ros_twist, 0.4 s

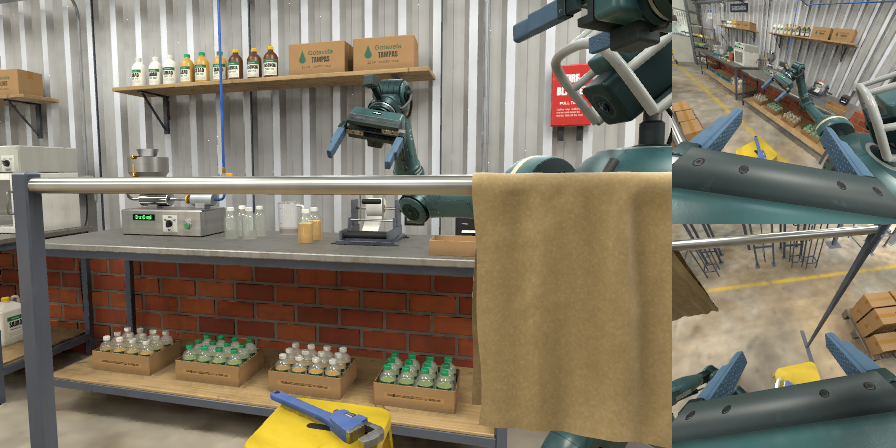R 384 -360 1246, 64 39 -66, 65 -73 19, 110. L 362 92 1376, -8 -99 -12, -100 9 -4, 110. Camera 912 550 1218, -46 -88 -10, -89 46 -1

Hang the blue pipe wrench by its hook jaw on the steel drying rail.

right_twist: {linear: {x: 0.166, y: -0.064, z: -0.266}, angular: {x: -0.25, y: 0.25, z: 0.72}}
right_gripper: {position: 0.110}
left_twist: {linear: {x: 0.000, y: 0.000, z: 0.000}, angular: {x: 0.00, y: 0.00, z: 0.00}}
left_gripper: {position: 0.110}
